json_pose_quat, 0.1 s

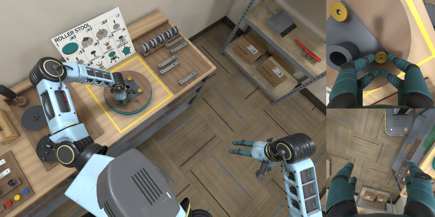R 377 -303 1188, 0 0 -100, 0 100 0, 112, tips 19 -66 131, 19 66 131, -19 66 131, -19 -66 131. L 411 342 849, 0 0 -100, -87 -50 0, 23, tips 19 19 131, 19 -20 131, -19 -8 127, -19 7 127. Base. Camera 118 -10 1861, 34 11 -93, 51 -86 9
{"right": {"position": [0.377, -0.303, 1.188], "rotation": [0.001, 0.000, -1.000, 0.000], "gripper": 0.112, "thumb": [0.019, -0.066, 0.131], "index": [0.019, 0.066, 0.131], "middle": [-0.019, 0.066, 0.131], "ring": [-0.019, -0.066, 0.131]}, "left": {"position": [0.411, 0.342, 0.849], "rotation": [0.000, 0.866, -0.501, 0.001], "gripper": 0.023, "thumb": [0.019, 0.019, 0.131], "index": [0.019, -0.020, 0.131], "middle": [-0.019, -0.008, 0.127], "ring": [-0.019, 0.007, 0.127]}, "base": [0.000, 0.000, 0.000]}

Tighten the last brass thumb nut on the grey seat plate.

{"right": {"position": [0.377, -0.304, 1.188], "rotation": [0.002, 0.000, -1.000, -0.001]}, "left": {"position": [0.404, 0.334, 0.849], "rotation": [0.000, 0.980, -0.200, 0.000], "gripper": 0.031, "thumb": [0.019, 0.023, 0.131], "index": [0.019, -0.025, 0.131], "middle": [-0.019, -0.013, 0.128], "ring": [-0.019, 0.012, 0.128]}}
